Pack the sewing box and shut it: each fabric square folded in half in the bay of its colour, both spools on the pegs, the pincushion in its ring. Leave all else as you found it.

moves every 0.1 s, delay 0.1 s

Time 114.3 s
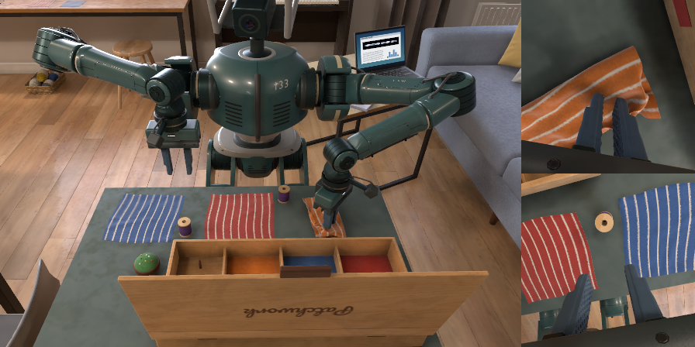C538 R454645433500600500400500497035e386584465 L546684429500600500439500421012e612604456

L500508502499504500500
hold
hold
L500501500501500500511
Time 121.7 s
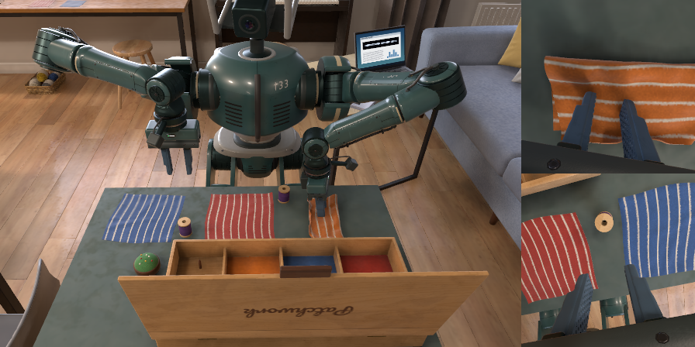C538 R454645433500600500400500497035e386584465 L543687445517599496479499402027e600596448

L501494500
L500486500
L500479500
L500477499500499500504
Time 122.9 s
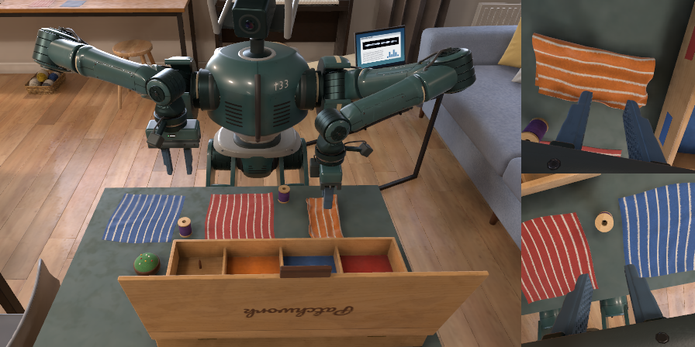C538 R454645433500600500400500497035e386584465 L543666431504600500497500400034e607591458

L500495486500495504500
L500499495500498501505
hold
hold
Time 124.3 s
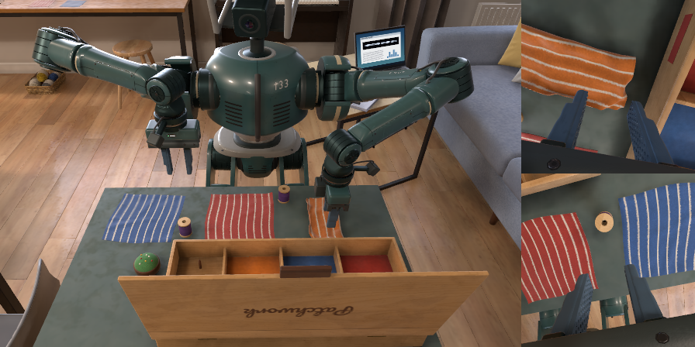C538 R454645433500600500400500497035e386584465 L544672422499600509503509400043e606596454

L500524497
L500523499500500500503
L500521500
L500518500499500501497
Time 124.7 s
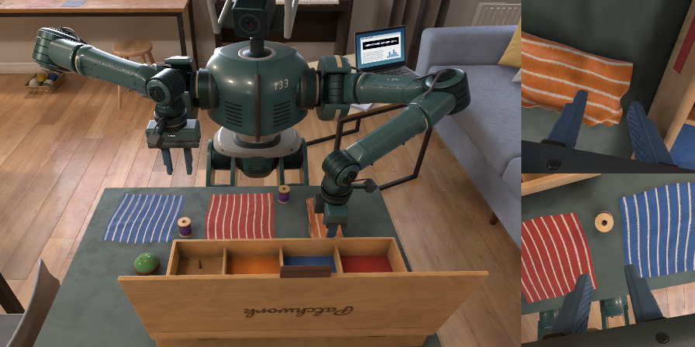C538 R454645433500600500400500497035e386584465 L544682420500599511503511401044e604600450

L500515500
L500508500500500500500
hold
hold
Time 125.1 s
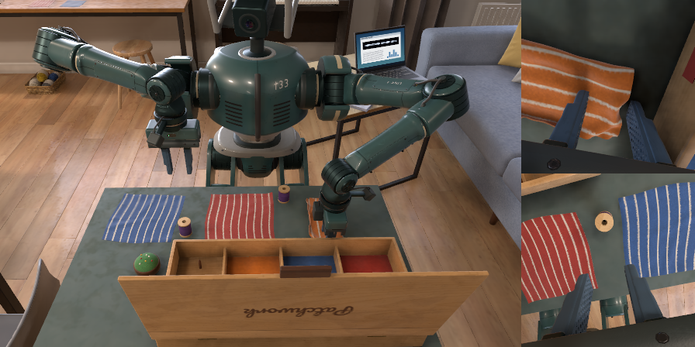C538 R454645433500600500400500497035e386584465 L544687420500600510503510401041e604603449

hold
hold
hold
L500505502501500500492
L500505504501500500483
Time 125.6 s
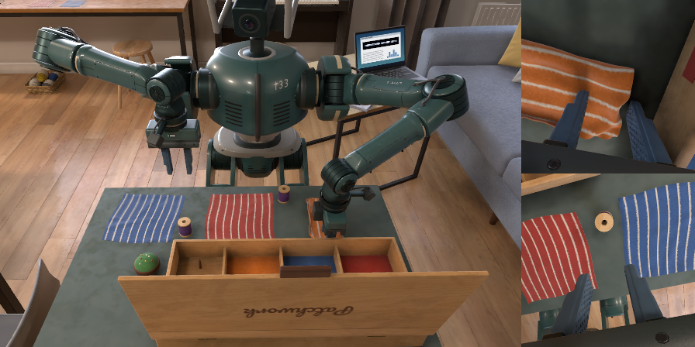C538 R454645433500600500400500497035e386584465 L544687420500600509503509400039e604603449

L500504509
L500504512502501500488
L500504511
L500503510502500500492
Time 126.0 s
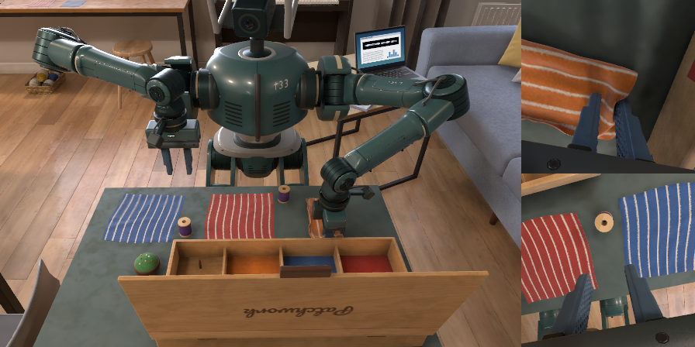C538 R454645433500600500400500497035e386584465 L544688421500600508503508400016e605603449

L500502509
L500502507502500500500
hold
L500502504
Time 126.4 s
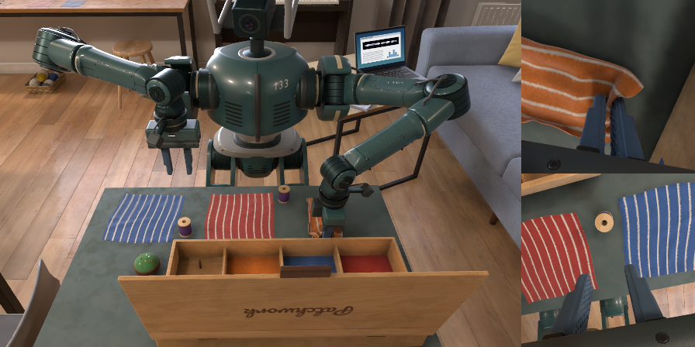C538 R454645433500600500400500497035e386584465 L544688424500600509503509400007e605603450

L501502503501500500495
hold
hold
hold
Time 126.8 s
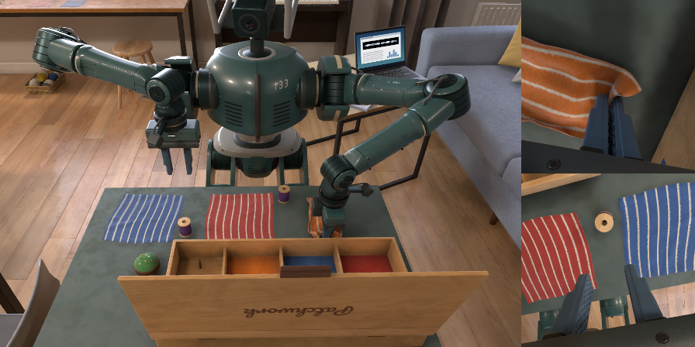C538 R454645433500600500400500497035e386584465 L544687424499600510503510401004e605603450

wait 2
L500497502499500500500e499494502
L500492503496500500500
L500487502494500499500
L501484502494500499500
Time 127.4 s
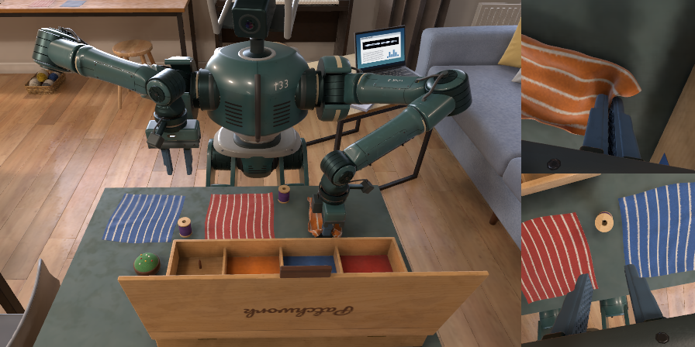C538 R454645433500600500400500497035e386584465 L544685425499600506503506400003e606601451

L500481503496500500500
L500478504497500500500
L500478505
L500479507
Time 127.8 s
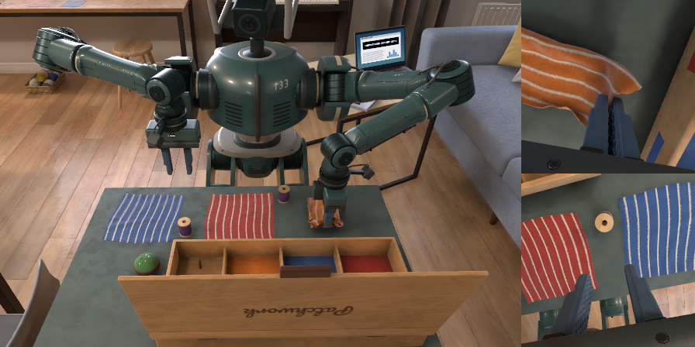C538 R454645433500600500400500497035e386584465 L544677426500600500503500400003e608597455

L500481507
L500483506
L499486505500500500500
L499488504
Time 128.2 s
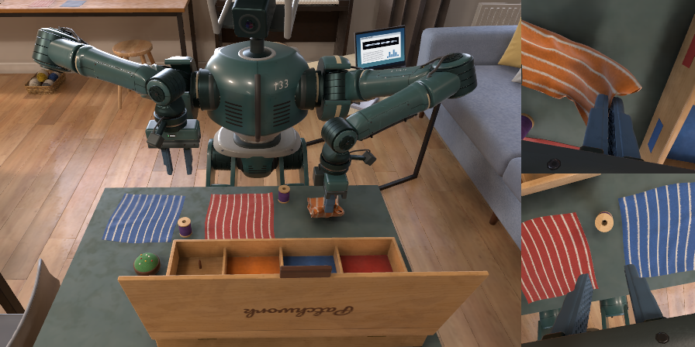C538 R454645433500600500400500497035e386584465 L544669429500600500503500400003e609594458

hold
L500498501
L500500500
hold
L500499500
L499493502e500494504
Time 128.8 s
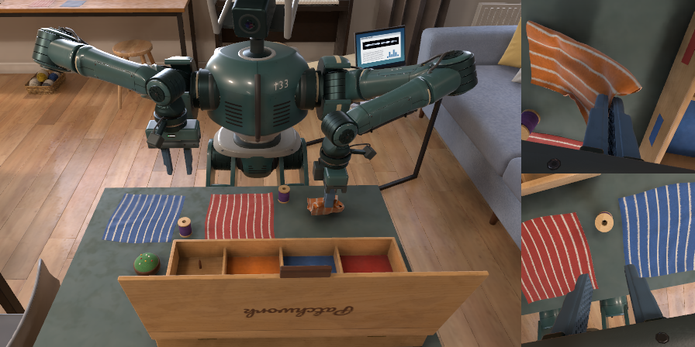C538 R454645433500600500400500497035e386584465 L543667430500600500503500400003e610593460

L499485504
L499481505
L499481504
L499481503
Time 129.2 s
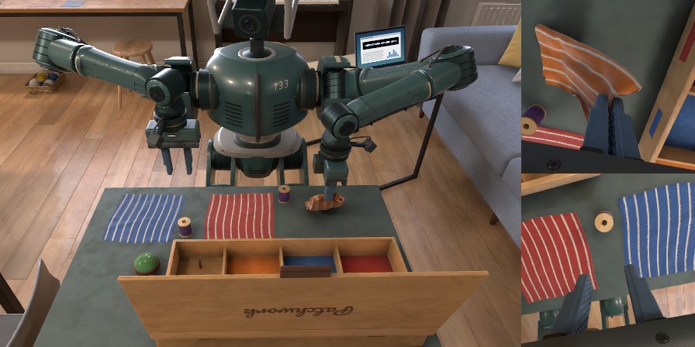C538 R454645433500600500400500497035e386584465 L543662431500600500503500400003e610591462

L498481502
L497481501
L495480500
L489479497e489487499
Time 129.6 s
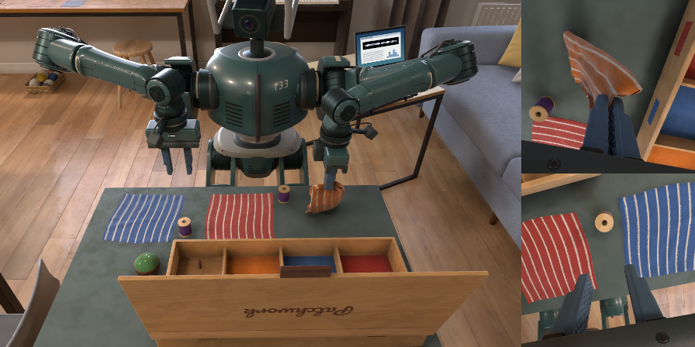C538 R454645433500600500400500497035e386584465 L542654432500600500503500400003e610588464

L482479494e483484494
L475482491e478485488
L472487489e475487485
L471492488
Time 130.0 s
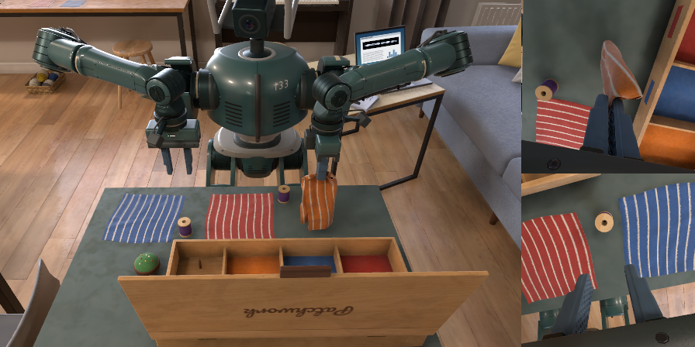C538 R454645433500600500400500497035e386584465 L535645430500600500503500400003e603582461

L471495487
L471497486
L471498486
L471499486
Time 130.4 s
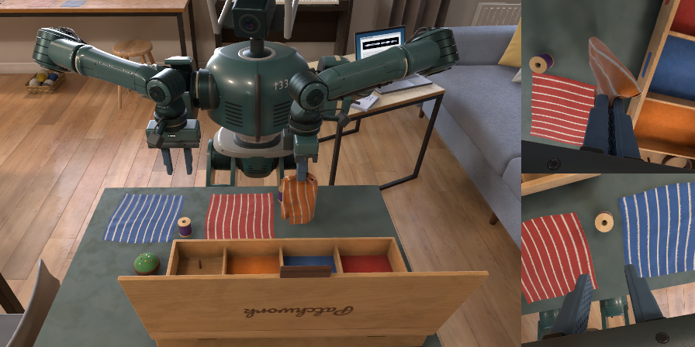C538 R454645433500600500400500497035e386584465 L523642424500600500503500400003e591579454

L472499486
L474500488e474497490
L476500490
L478501491
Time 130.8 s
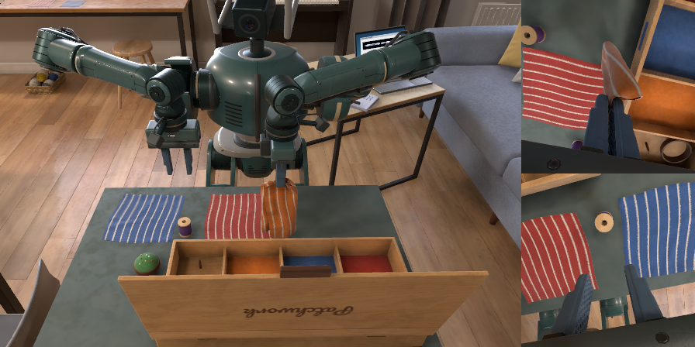C538 R454645433500600500400500497035e386584465 L511642419500600500503500400003e580578448

L480502492
L482503493
L484504494
L485505495
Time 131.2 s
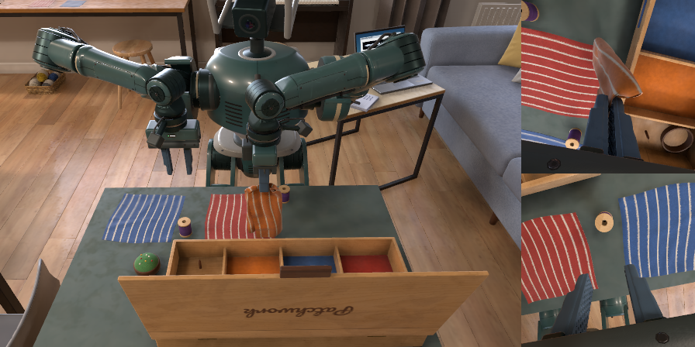C538 R454645433500600500400500497035e386584465 L503643415500600500503500400003e571579445

L486505496
L491503498
hold
hold
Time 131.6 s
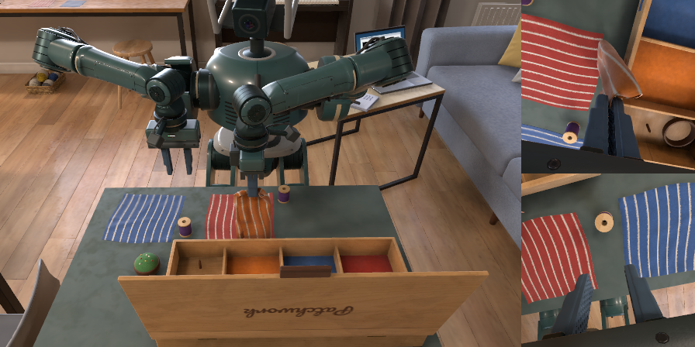C538 R454645433500600500400500497035e386584465 L497644414500600500503500400003e566580442

hold
hold
hold
hold
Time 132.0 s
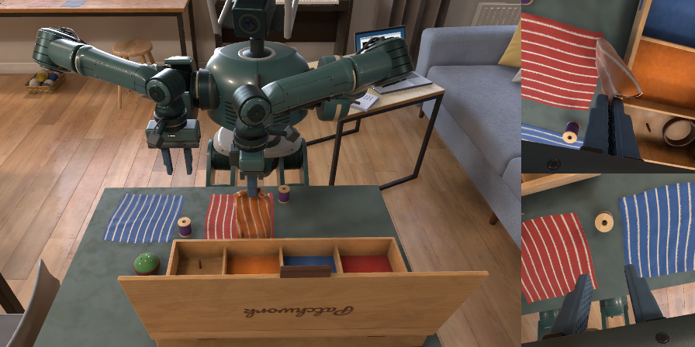C538 R454645433500600500400500497035e386584465 L497645414500600500503500400003e566580442

L500499499
hold
hold
hold
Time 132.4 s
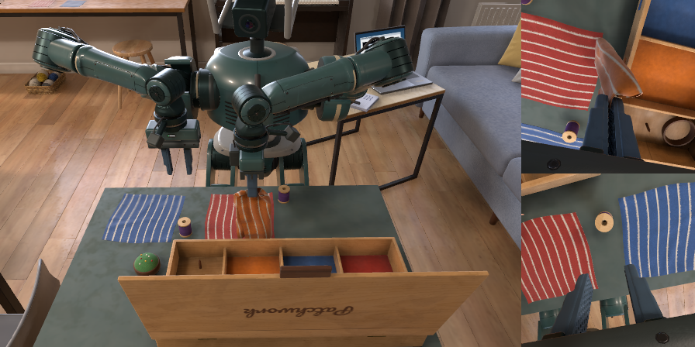C538 R454645433500600500400500497035e386584465 L497644413500600500503500400003e566580442

hold
hold
hold
hold
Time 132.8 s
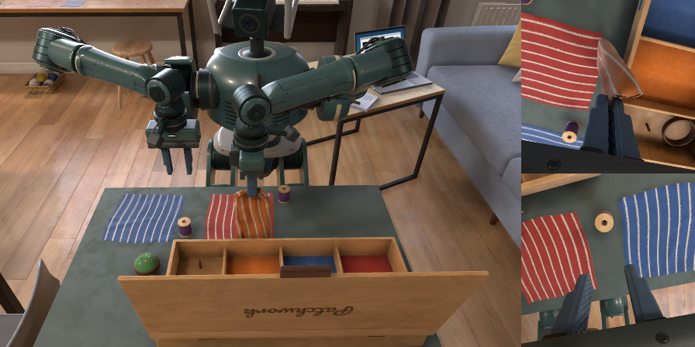C538 R454645433500600500400500497035e386584465 L497644413500600500503500400003e566580442

L500502495499500500500
L500503490498500500500
L500504487498500500500
L499504487498500500500
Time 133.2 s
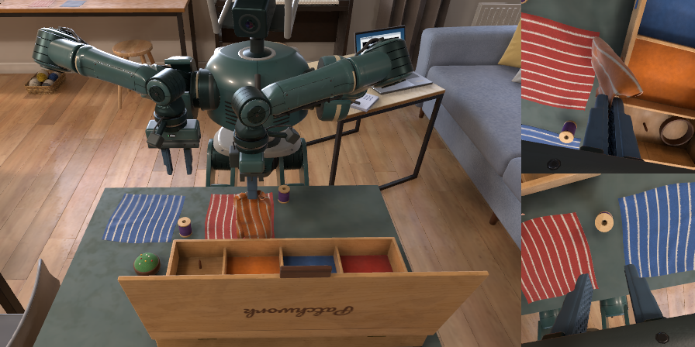C538 R454645433500600500400500497035e386584465 L497645411500600499503499400003e566581442

L499505487498500500500
L500505486497500500500
L500506485497500500500
L500508485497500500500
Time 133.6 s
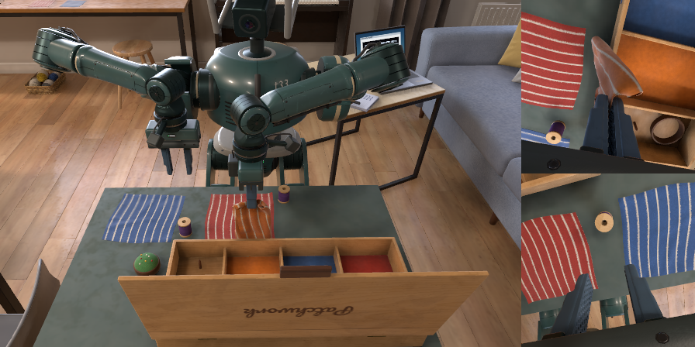C538 R454645433500600500400500497035e386584465 L497647406500600496503496400003e564582441

L500510485497500500500
L501511484497500500500e496504498
L500513483496500500500
L500515482496500500500
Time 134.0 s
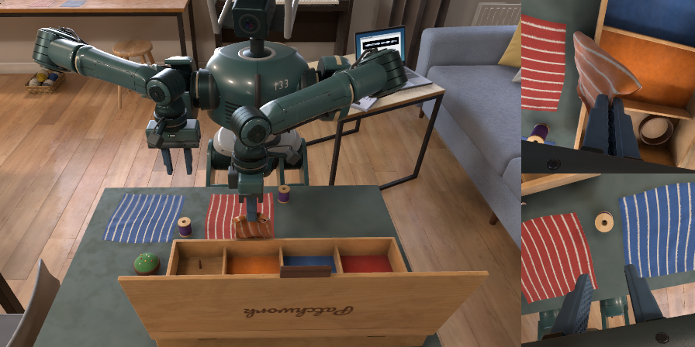C538 R454645433500600500400500497035e386584465 L497651399500600492503492400003e563585439

L500516482496500500500
L501516481496500500500
L500516481495500500500
L500516481495500500500
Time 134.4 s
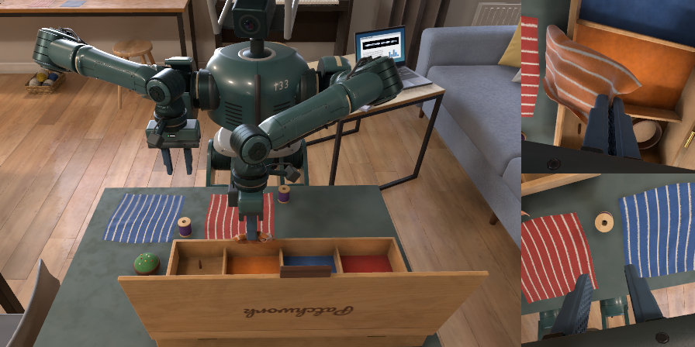C538 R454645433500600500400500497035e386584465 L498657392501599487503487401003e561588437

L500517481495500500500
L501518480495500500500
L501518481495500500500
L501518482495500500500
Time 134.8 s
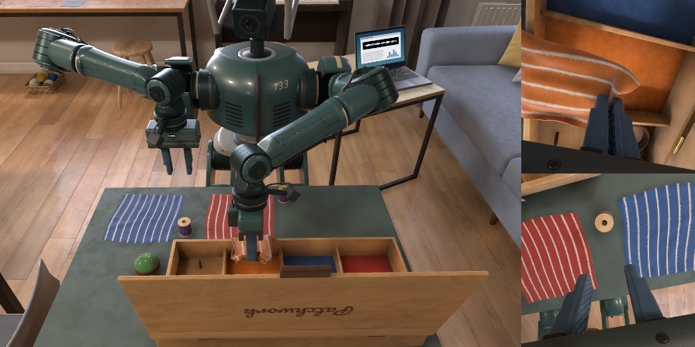C538 R454645433500600500400500497035e386584465 L498665383501598480503480402003e558593434

L500517483495500500500
L500516484496500500500
L500515486496500500500
L500515487496500500500
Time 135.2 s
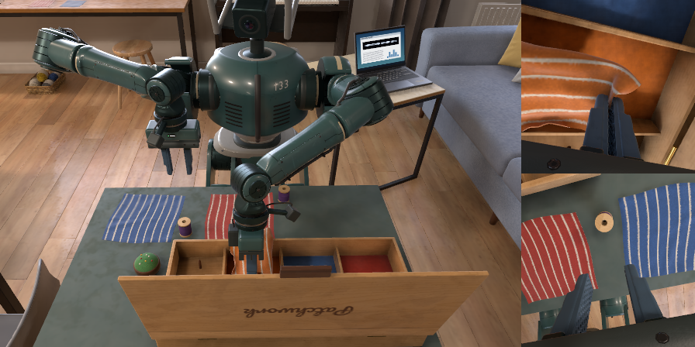C538 R454645433500600500400500497035e386584465 L498672376501597474503474403003e556598432

L500514488497500500500
L501513488497500500500
L501512488
L500511490498500500500
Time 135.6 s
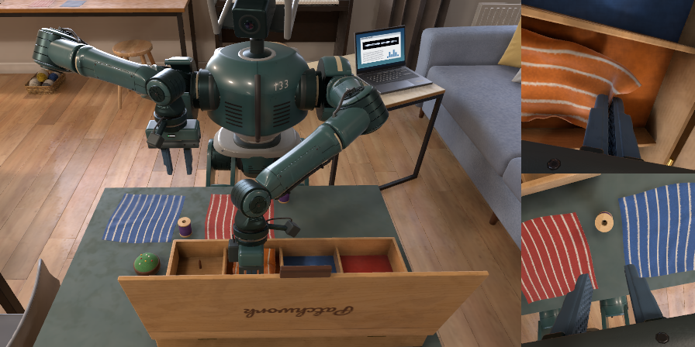C538 R454645433500600500400500497035e386584465 L498678371501595470503470405003e554602431

L500510490497500500500
L500510491
L500509491498500500500
L500508492
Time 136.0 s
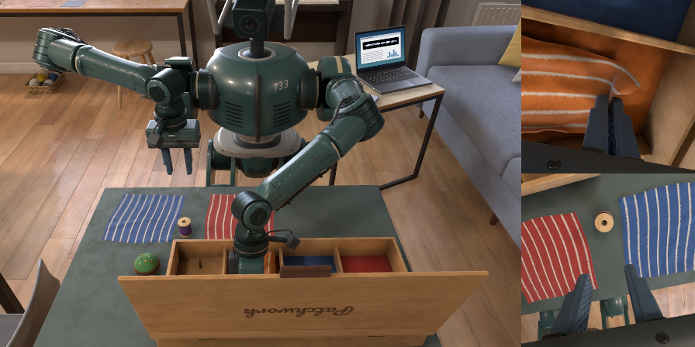C538 R454645433500600500400500497035e386584465 L498683367501594467503467406003e553606430

L500505495
L500501498499500500500
hold
hold
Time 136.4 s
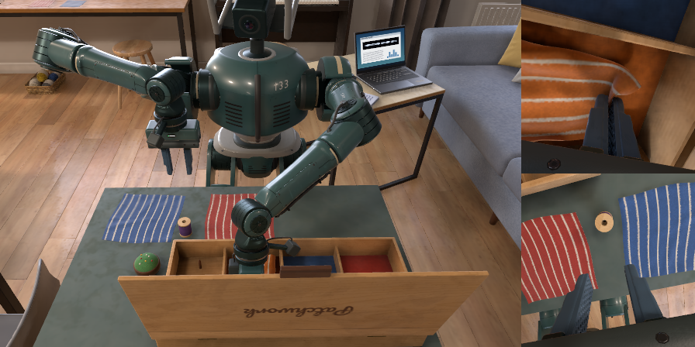C538 R454645433500600500400500497035e386584465 L498685364501594466503466406003e552608429

L500501497503500500515
L500501495506500500517
L500500495
L501500495502500500513
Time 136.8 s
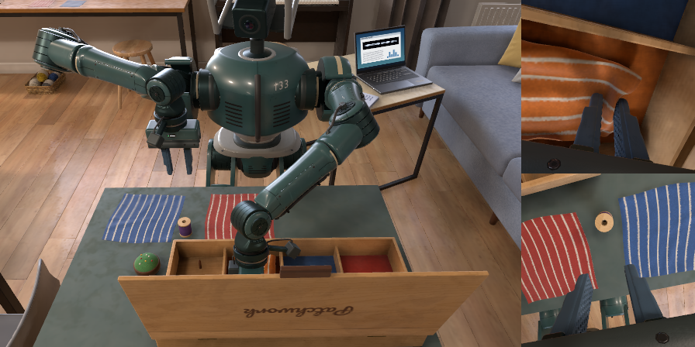C538 R454645433500600500400500497035e386584465 L498684363501595469503469405018e550610429

L501499494
L500500495
L500500496
L500500498
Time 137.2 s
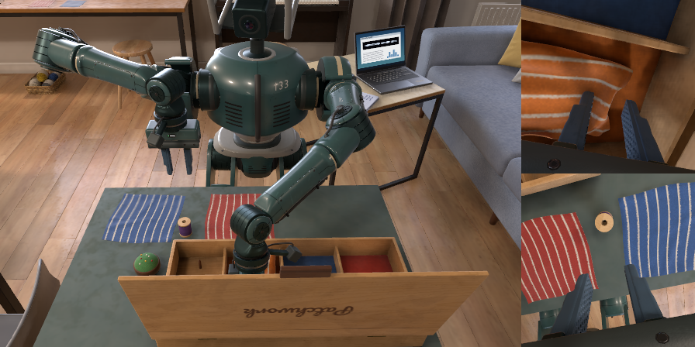C538 R454645433500600500400500497035e386584465 L499684361501596471503471404031e549611429

hold
hold
L500493501
L500486503
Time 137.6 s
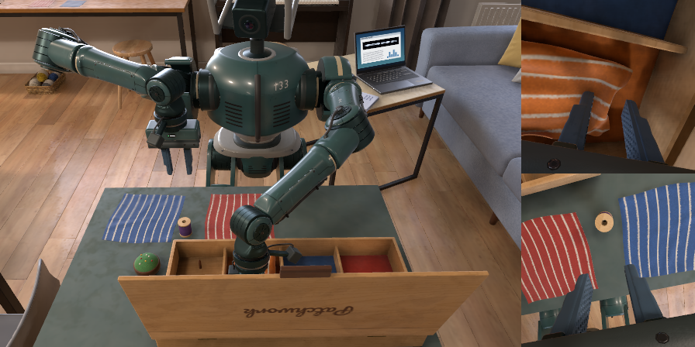C538 R454645433500600500400500497035e386584465 L499684361501596471503471404031e549612429

L500483504
L500484504e502486503
L500484504
L499485505500501500500
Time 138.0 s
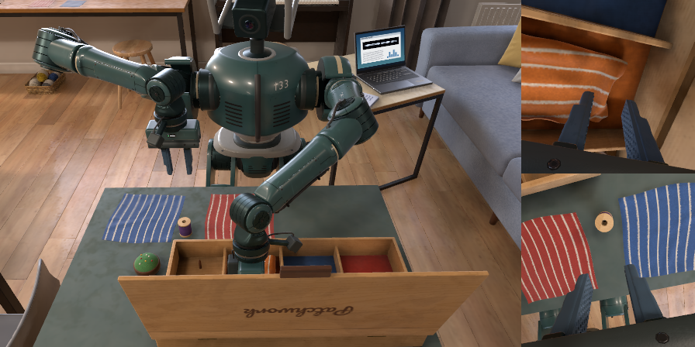C538 R454645433500600500400500497035e386584465 L499677362501596471503471404031e550607430

L499485505501502500500
L499485506502504499500
L498484508502506498500
L497484510503509498500
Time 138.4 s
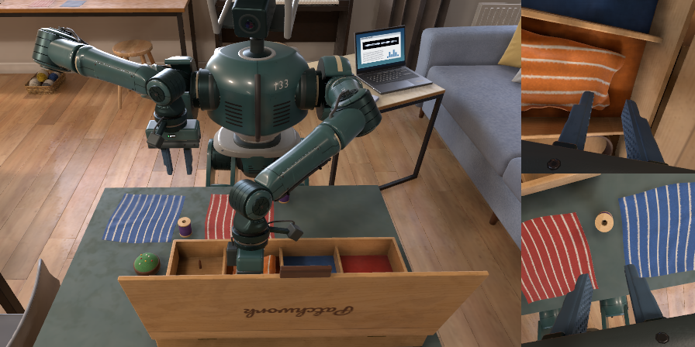C538 R454645433500600500400500497035e386584465 L498671365501596472499472404031e551603431

L497484511504511497500
L497485512505513497500
L497485513505515497500
L497485513505517496500
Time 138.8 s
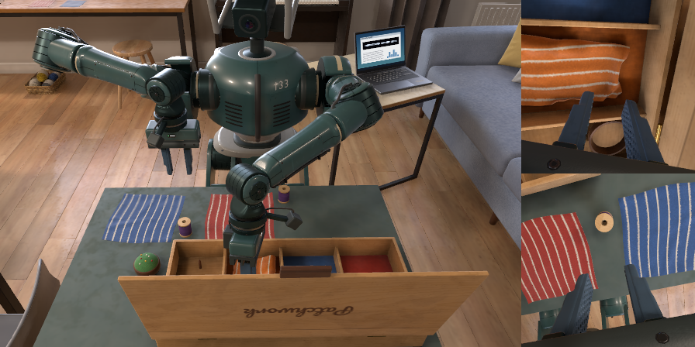C538 R454645433500600500400500497035e386584465 L497664370500597478482478404031e552600432

L497487513505518496500
L497489513505517497500
L499492513505516497500
L500493512504516498504
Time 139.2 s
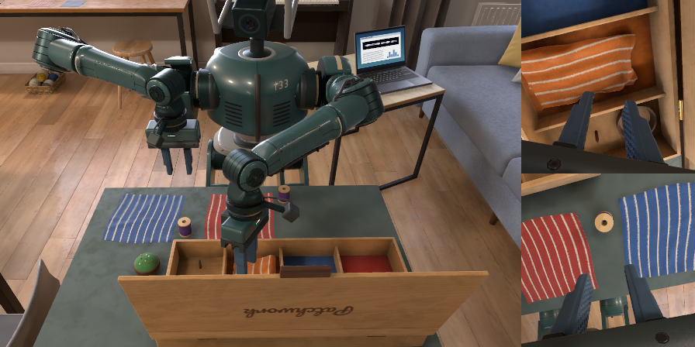C538 R454645433500600500400500497035e386584465 L496658375500599484457486411031e552598432

L500494512504515498500
L501494511504514498500
L501495511503514499500
L503496510503513499500
